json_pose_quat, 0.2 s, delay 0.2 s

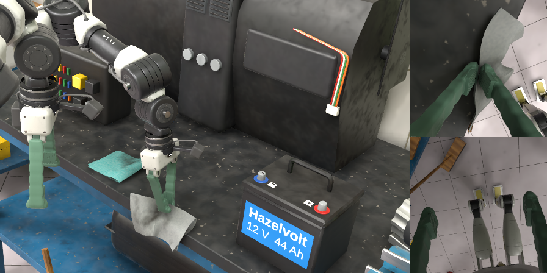R 431 37 1098, 1 0 -100, 0 -100 0, 124. L 670 267 889, 15 -8 -99, -54 -84 -1, 2. Camera 598 -844 1669, 12 88 -46, 99 -8 9
{"right": {"position": [0.431, 0.037, 1.098], "rotation": [0.001, -1.000, 0.002, -0.003], "gripper": 0.124}, "left": {"position": [0.670, 0.267, 0.889], "rotation": [0.019, 0.956, -0.281, 0.084], "gripper": 0.002}}

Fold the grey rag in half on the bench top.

{"right": {"position": [0.431, 0.036, 1.098]}, "left": {"position": [0.715, 0.311, 0.887], "rotation": [0.034, 0.921, -0.380, 0.083], "gripper": 0.004}}
